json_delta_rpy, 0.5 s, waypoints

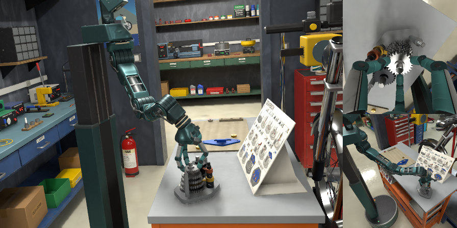R 530 -382 113, 0 0 -100, -99 -13 0, 50, tips 0 -33 151, 31 18 151, -27 16 151. Base. Camera 972 -1595 633, -37 90 -24, 93 36 -9

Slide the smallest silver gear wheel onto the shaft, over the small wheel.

{"arm": {"position": {"x": 0.1, "y": 0.7, "z": -4.4}, "grip": 0.24, "thumb": {"thumb_x": 0.0, "thumb_y": -1.5, "thumb_z": 0.0}, "index": {"index_x": -2.0, "index_y": -1.0, "index_z": -0.4}, "middle": {"middle_x": -2.0, "middle_y": 1.0, "middle_z": -0.5}}, "base": {"forward": -0.1, "left": 0.0, "turn_left": 0.0}}
